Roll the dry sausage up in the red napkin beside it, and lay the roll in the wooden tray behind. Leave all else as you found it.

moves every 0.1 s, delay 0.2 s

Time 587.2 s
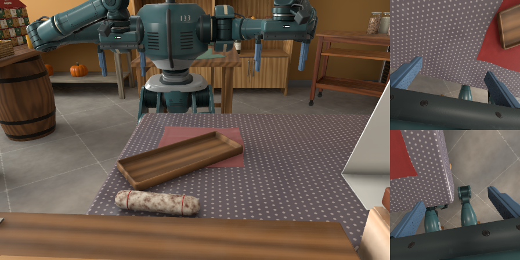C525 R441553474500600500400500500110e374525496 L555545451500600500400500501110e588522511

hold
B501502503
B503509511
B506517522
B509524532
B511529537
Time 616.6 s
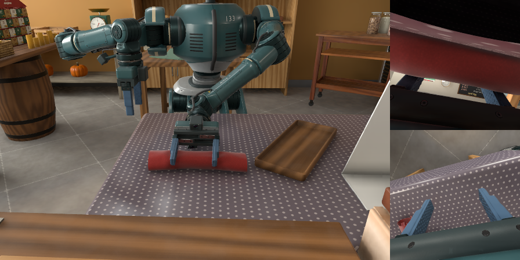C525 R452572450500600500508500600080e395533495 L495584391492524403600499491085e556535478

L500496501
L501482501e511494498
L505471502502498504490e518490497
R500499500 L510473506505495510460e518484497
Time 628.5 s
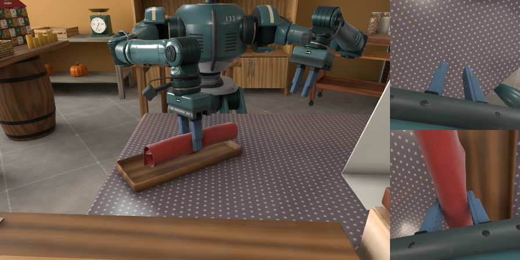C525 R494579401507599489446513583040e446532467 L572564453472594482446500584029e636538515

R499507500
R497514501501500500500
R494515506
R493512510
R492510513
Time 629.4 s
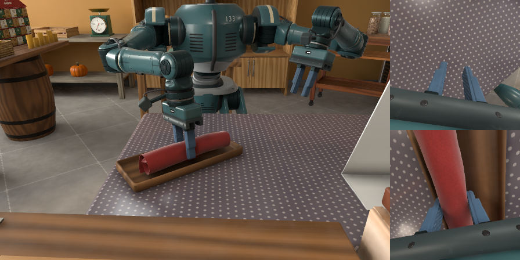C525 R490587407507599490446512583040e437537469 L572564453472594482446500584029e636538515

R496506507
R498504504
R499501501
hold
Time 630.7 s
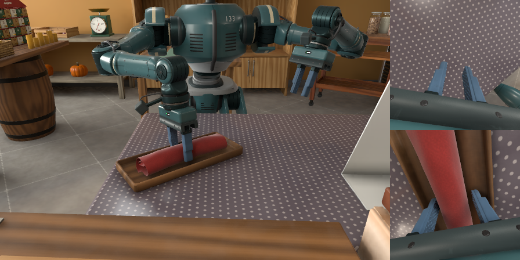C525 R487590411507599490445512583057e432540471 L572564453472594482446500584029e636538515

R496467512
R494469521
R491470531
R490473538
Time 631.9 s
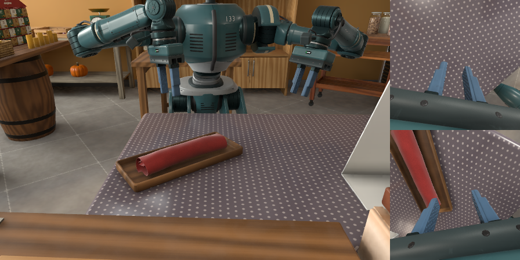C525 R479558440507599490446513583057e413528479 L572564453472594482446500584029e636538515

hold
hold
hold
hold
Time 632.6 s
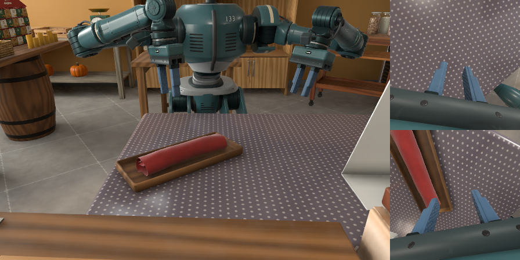C525 R479558440507599490445512583057e413528479 L572564454472594482446500584029e636538515

done
